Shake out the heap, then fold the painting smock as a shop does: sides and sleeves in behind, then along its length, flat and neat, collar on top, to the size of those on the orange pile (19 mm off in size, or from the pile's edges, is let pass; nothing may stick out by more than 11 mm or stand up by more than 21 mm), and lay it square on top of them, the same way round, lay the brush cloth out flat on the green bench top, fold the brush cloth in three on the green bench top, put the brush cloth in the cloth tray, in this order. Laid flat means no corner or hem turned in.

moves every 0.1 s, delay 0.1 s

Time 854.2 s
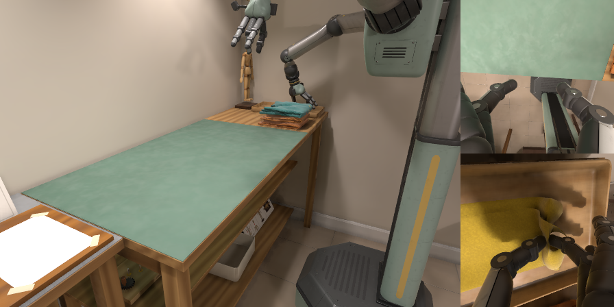C521 R604589661533594499581471450000t500504642i523580645m500521644r477578645e633480631 L520503493488599506548501588055t500537645i523397629m500464647r477398629e539424415

R501499498
R501499498500500501500t500510494i500502499m500478492r500502499
R501498499t500493500i500511494m500489497r500512494
R501497499501500501500t500476503i500514492m500502501r500518490
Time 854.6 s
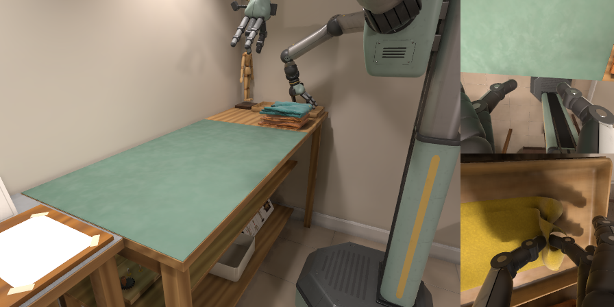C521 R605589661532595499582472450000t500504642i523580644m500521645r477579645e634480631 L520503493488599506548501588055t500537645i523397629m500464647r477398629e539424415

R501496499501500501500t500471503i500518487m500508502r500517490
R501496499501500501500t500468502i500513490m500512503r500513491
R501496498501499501500t500481501m500508502r500509493
R501496498501499502500t500491500i500506495m500503500
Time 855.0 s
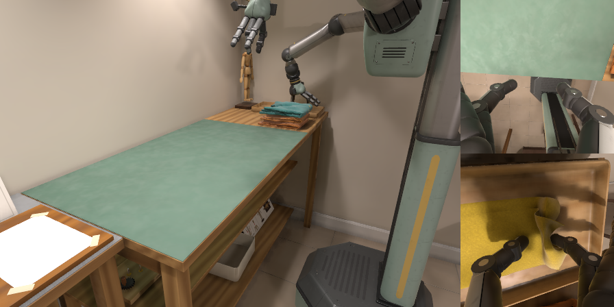C521 R605588661531595500582473450029t500479645i523597634m500526646r477597634e636479632 L520503493488599506548501588055t500537645i523397629m500464647r477398629e539424415

R501496498
R501497498r500502498e500496500
R501497499501500501500r500502498
R501494498501500502500
